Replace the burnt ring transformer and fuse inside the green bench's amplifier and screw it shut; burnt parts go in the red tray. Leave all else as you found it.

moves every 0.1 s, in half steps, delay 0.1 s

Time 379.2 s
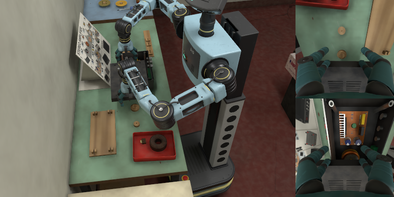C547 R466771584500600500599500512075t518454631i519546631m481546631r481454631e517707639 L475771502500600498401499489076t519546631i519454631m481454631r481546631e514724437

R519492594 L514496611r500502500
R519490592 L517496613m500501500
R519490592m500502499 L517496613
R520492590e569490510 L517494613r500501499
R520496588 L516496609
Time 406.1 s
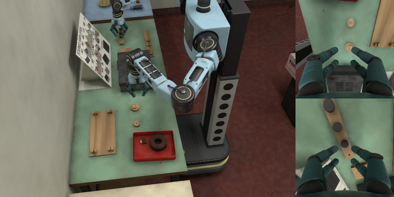C547 R448786671500600500597500476030t518477631i519523631m481523631r481476631e521713686 L484764509499600499401499489031t519523631i519477631m481476631r481523631e534718451

R502498500
hold
hold
hold
R501498496
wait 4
R504510499
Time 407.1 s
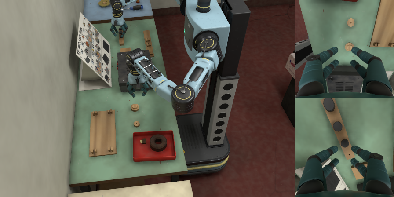C547 R448786670500600500597500476030t518477631i519523631m481523631r481476631e521713686 L484764509499600499401499489031t519523631i519477631m481476631r481523631e534718451

R502524502
R502534502
R502536500
R504530499
R502524500
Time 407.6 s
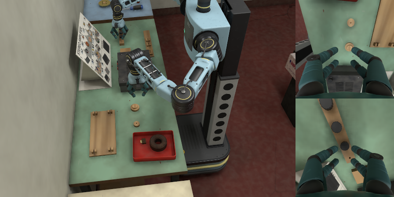C547 R448792670500600500597500476030t518477631i519523631m481523631r481476631e520714686 L484764509499600499401499489031t519523631i519477631m481476631r481523631e534718451

hold
hold
hold
hold
R502500500t500505500i500496500m500495500r500505500
hold
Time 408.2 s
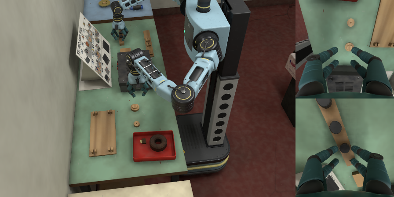C547 R448794670500600500597500476030t518477631i519523631m481523631r481476631e520716685 L484764509499600499401499489031t519523631i519477631m481476631r481523631e534718451

Rt500505500i500496500
Rt500505500i500496500m500495500r500505500
Rt500502500i500496500m500495500r500505500
Rt500499500i500501500
Ri500501500m500495500r500505500
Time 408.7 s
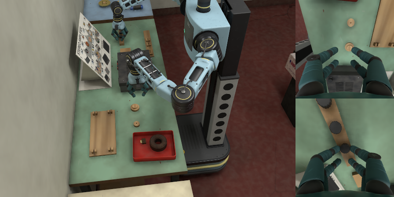C547 R448794670500600500597500476021t518482631i519519631m481516631r481484631e520716685 L484764509499600499401499489031t519523631i519477631m481476631r481523631e534718451

Rm500495500r500505500
hold
Rm500495500r500505500
Rm500495500r500505500
Rr500505500
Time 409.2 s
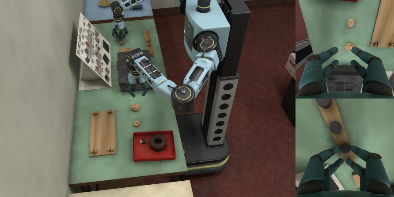C547 R448794671500600500597500476023t518481631i519520631m481510631r481490631e520716685 L484764509499600499401499489031t519523631i519477631m481476631r481523631e534718451

Rm500495500r500505500
Rt500503499i500496499m500497499r500503499
Rt500505500i500495500m500497500r500503500
Ri500495500
Rt500502499i500496499m500495498r500505498
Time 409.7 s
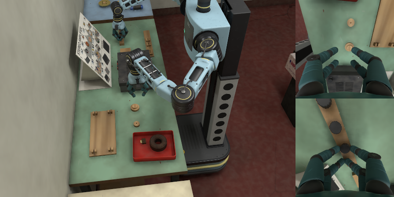C547 R448794671500600500597500476021t518482631i519519631m481507632r481493632e520716685 L484764509499600499401499489031t519523631i519477631m481476631r481523631e534718451

Rt500504497i500491496m500490495r500510495
Rt500508496i500486494m500486492r500514492
Ri500487495r500513493
hold
Rm500487494r500513494
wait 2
R502498500
hold
R502494500
R502492500
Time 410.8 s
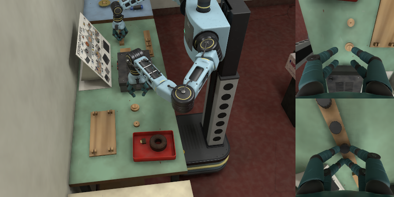C547 R448794671500600500597500476019t518483630i519518631m481506631r481494631e520716685 L484764509499600499401499489031t519523631i519477631m481476631r481523631e534718451

R502486500
R502480500
R502458502
R504432499
R505398483
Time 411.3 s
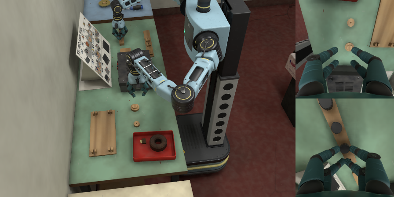C547 R448792671500600500597500476019t518483630i519518631m481506631r481494631e520715686 L484764509499600499401499489031t519523631i519477631m481476631r481523631e534718451

R506374460
R510384416500494500500
R513410375500490500500e477480488
R519446343500486498500
R520472329500484498500
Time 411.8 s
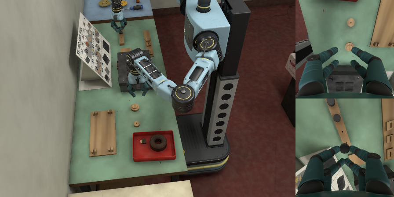C547 R449771661499600500598501478019t518483630i519518631m481506631r481494631e521710687 L484764509499600499401499489031t519523631i519477631m481476631r481523631e534718451

R521488320500484498500
R520496318500484498500
R522496318500484500500e418506427
R523498320498484500500
R525498321498486500500
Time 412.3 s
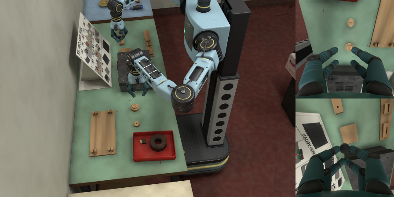C547 R452768630500600501599500487019t518483630i519518631m481506631r481494631e509711677 L484764509499600499401499489031t519523631i519477631m481476631r481523631e534718451

R525502323498486500500
R523502322498486500500
R523502320498484500500e433506373
R522502318498484500500e441504359
R522502318498484500500e451500349
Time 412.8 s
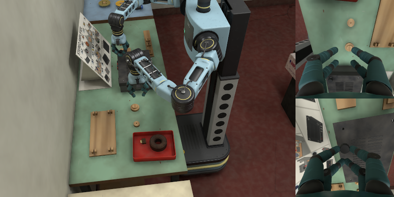C547 R457768591500600501600500498019t518483630i519518631m481506631r481494631e494713657 L484764509499600499401499489031t519523631i519477631m481476631r481523631e534718451

R525500319498486500500
R524498326498486500500
R523496350498488500500
R519498382498490502500
R513506422
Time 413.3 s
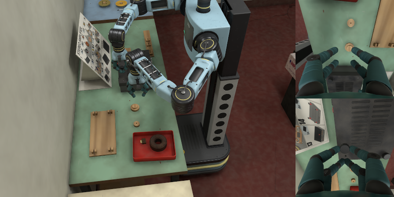C547 R461768556501600501600499508019t518483630i519518631m481506631r481494631e487713627 L484764508499600499401499489031t519523631i519477631m481476631r481523631e534718451

R507512456496496503500
R502512481
R501508494
hold
hold
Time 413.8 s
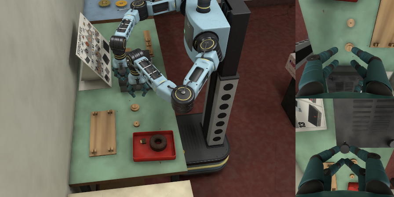C547 R462770546500600500599500511019t518483630i519518631m481506631r481494631e488714617 L484764509499600499401499489031t519523631i519477631m481476631r481523631e534718451

hold
hold
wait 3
R503500505
hold
hold
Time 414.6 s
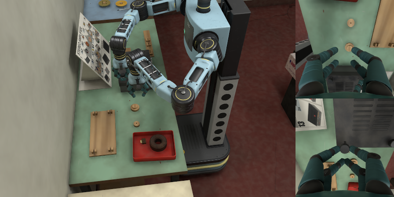C547 R462770545500600500599500511019t518483630i519518631m481506631r481494631e488714617 L484764508499600499401499489031t519523631i519477631m481476631r481523631e534718451

hold
hold
R500510502
R500518502
R502524502
R503520504
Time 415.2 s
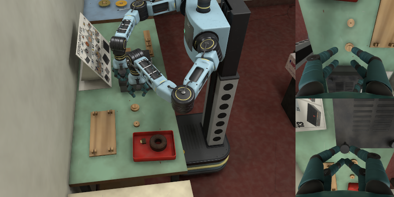C547 R462771546500600500599500511019t518483630i519518631m481506631r481494631e488715617 L484764508499600499401499489031t519523631i519477631m481476631r481523631e534718451

R503514504
hold
hold
hold
hold
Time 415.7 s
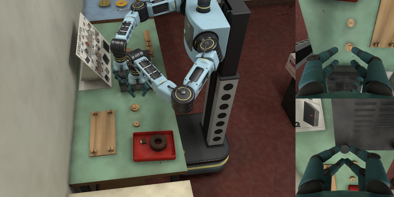C547 R462775546500600500599500511019t518483630i519518631m481506631r481494631e488716617 L484764509499600499401499489031t519523631i519477631m481476631r481523631e534718451

R502500502
R502502502
hold
R502504502
hold
R500504502
R500504502
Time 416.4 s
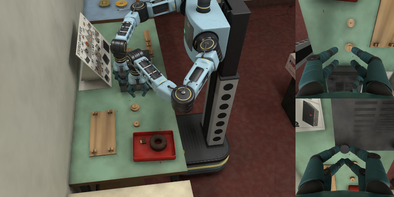C547 R462775546500600500599500511019t518483630i519518631m481506631r481494631e488717617 L484764508499600499401499489031t519523631i519477631m481476631r481523631e534718451

R500504502
R501504504
R501506504
R500498502
hold
